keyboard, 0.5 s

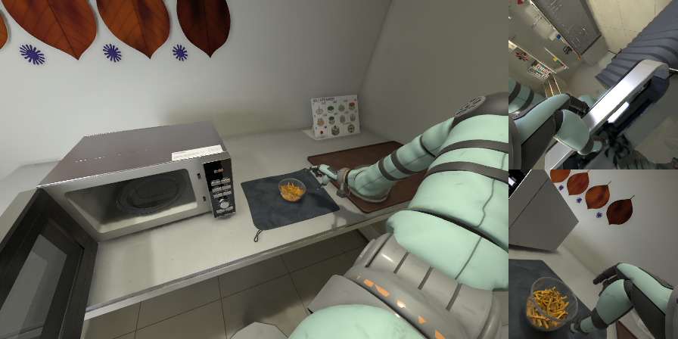R 242 444 536, -37 86 36, -42 -50 76, 46, tips 13 0 105, 13 81 105, 5 37 62. L -404 410 -42, 82 7 56, -56 -1 83, 25, tips 13 -21 104, 17 -58 105, 3 -58 105. Base. Head -38 36. Camera 1569, 0 59 81, 100 0 0

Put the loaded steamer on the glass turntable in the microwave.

R> d23 r38 w18 k10 e12 j9 x8 thumb 0 -1 0 index 0 -4 0 L> x1
